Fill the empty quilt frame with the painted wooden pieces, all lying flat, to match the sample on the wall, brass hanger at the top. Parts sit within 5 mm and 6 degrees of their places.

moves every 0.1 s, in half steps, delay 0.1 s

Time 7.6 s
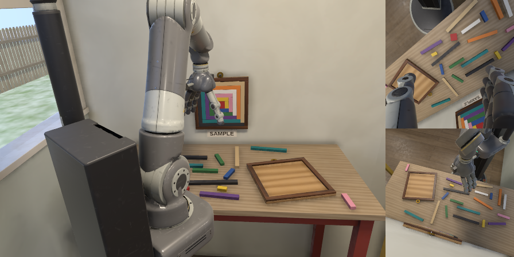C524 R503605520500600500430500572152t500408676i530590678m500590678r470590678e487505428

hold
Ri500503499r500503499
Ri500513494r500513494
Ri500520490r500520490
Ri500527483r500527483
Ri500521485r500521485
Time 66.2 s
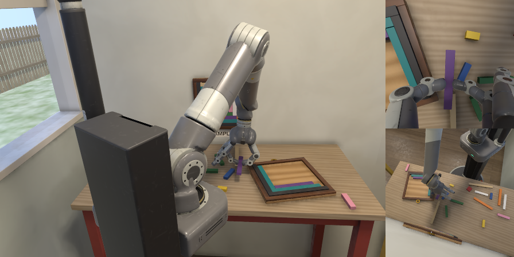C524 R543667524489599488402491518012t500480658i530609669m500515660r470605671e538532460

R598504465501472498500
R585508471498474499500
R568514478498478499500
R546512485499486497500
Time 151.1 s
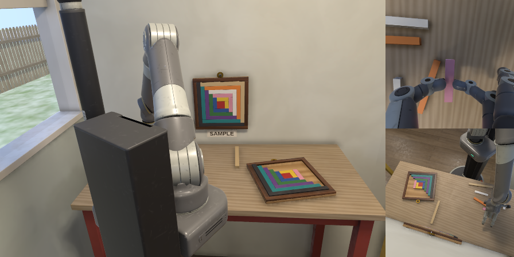C524 R443667547486599508512493599012t500480658i530611668m500516660r470610669e477526478

R619500484498496499500
R619500484498494499500
R621500485498494499500
R621500485498496499500
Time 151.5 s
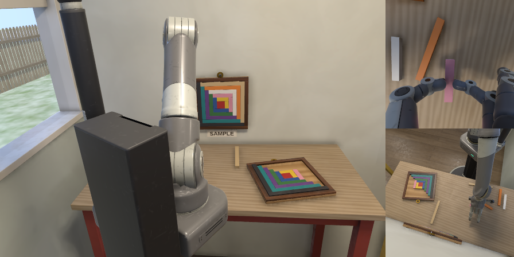C524 R466667543487599507508494599012t500480658i530611668m500516660r470610669e489524476

R619500484498496499500
R619498484500496500500
R619500484500496500500
R619500484498494499500
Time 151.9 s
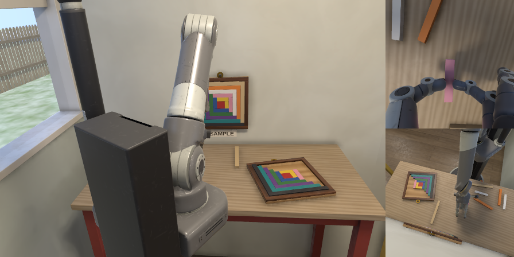C524 R493667540486599507505494600012t500480658i530611668m500516660r470610669e503523472

R619500484498494499500
R621500485500496500500
R621500485500496500500
R619500484498496499500
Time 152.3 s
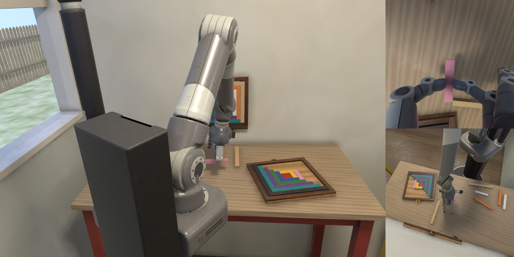C524 R519667536486599506501494600012t500480658i530611668m500516660r470610669e517524468

R618500486498496499500
R618500486500494500500
R619500484500494500500
R622500484
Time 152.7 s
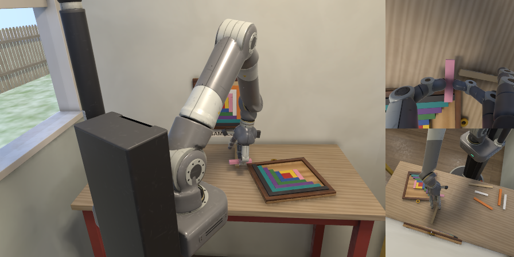C524 R546667532486599505496494600012t500480658i530611668m500516660r470610669e529528464

R619500484499496497500
R617502485501494498500
R615504486500496500500
R605508487500496500500
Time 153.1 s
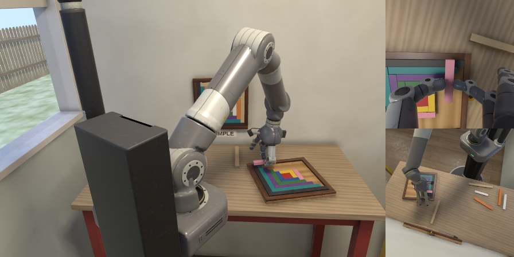C524 R575667528485599504492495600012t500480658i530611668m500516660r470610669e543537460

R587512489
R563510492499498497500
R541508494499498497500
R521504497
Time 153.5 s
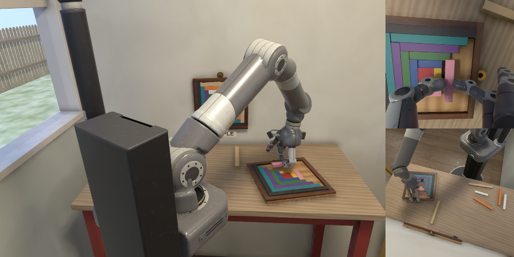C524 R589669526486599503490495599012t500480658i530611668m500516660r470610669e549543460

hold
hold
hold
hold
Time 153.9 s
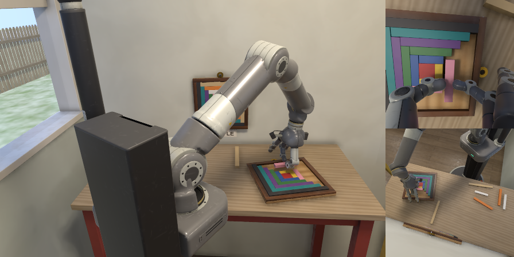C524 R591669526486599504490495599012t500480658i530611668m500516660r470610669e550544460

R500510500
R498520499501498503500
R498524499
R498522499
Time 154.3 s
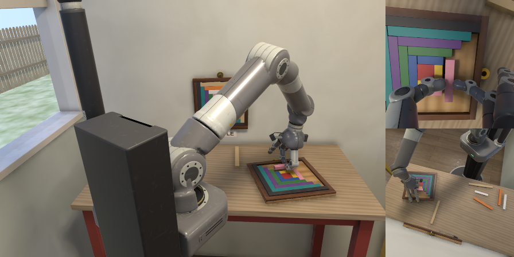C524 R591672526485599504489495599012t500480658i530611668m500516660r470610669e551545460

R495512494
R492504490
R496500492
hold
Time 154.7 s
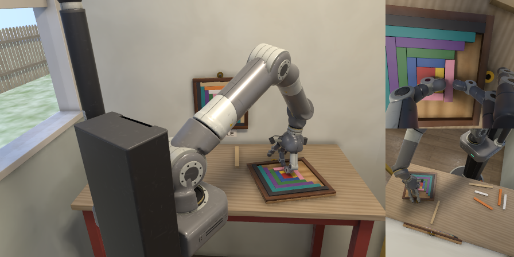C524 R590675524485599504489495599012t500480658i530611668m500516660r470610669e552546460

hold
Rr500499501
Rt500501500m500499500r500499500
Rt500499500m500501500r500500499
Rt500498500m500502500r500501499
